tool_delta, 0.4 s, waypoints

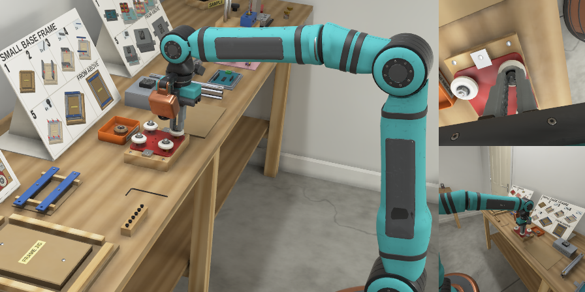R -50 868 1732, 0 100 0, 92 0 -40, 12. Camera 944, 3 47 88, 100 -7 0

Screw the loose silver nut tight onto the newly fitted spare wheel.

R500500500500500626488
